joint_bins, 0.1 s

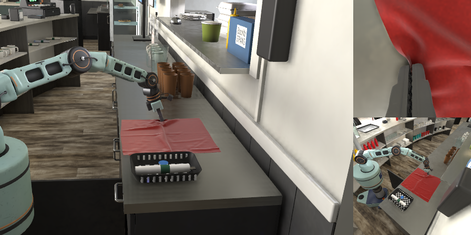R joints -1 75 -23 43 14 48 34, 839 -144 -8, 27 -22 -94, -69 -72 -3, 2. Torso joints 210. Camera -525 -1164 642, 77 53 -34, 58 -81 4

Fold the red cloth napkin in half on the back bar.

129 121 130 137 129 125 124 0 128
